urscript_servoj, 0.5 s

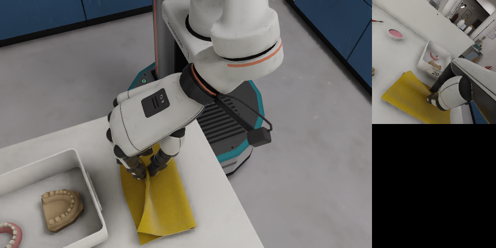R joints 25 19 86 -67 78 64, 573 -398 44, 0 -10 -99, -10 -99 10, 0, tips 21 52 178, 24 73 178, 9 64 89, -14 61 80, -31 60 72. Torso joints 343. Camera 843 -456 600, -50 25 -83, 39 92 4
servoj([0.4387, 0.3257, 1.5001, -1.1607, 1.3564, 1.1215])
rq_move(255)
set_thumb([0.021, 0.052, 0.178])
set_index([0.024, 0.073, 0.178])
set_middle([0.009, 0.064, 0.089])
set_ring([-0.014, 0.061, 0.080])
set_little([-0.031, 0.060, 0.072])
set_torso([0.343])

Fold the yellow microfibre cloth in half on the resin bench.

servoj([0.3947, 0.3119, 1.5432, -1.2610, 1.3701, 1.2042])
set_thumb([0.023, 0.069, 0.173])
set_index([0.027, 0.059, 0.173])
set_ring([-0.014, 0.061, 0.079])
set_little([-0.031, 0.060, 0.073])
